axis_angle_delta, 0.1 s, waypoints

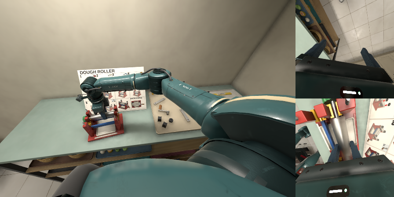R 532 -12 100, 0 0 -100, 96 -28 0, 33. L 275 419 253, 0 0 -100, -50 87 0, 110. Base. Head -31 43. Camera 100 -43 562, 62 -38 -69, -52 -86 0

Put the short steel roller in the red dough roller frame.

right position: 0.0 0.0 0.1; rotation: 0.90 -0.42 -0.14 0.3; gripper: 4.7
left position: 0.0 0.0 0.0; rotation: 0.43 0.70 -0.57 0.5
head: 0.8 0.1
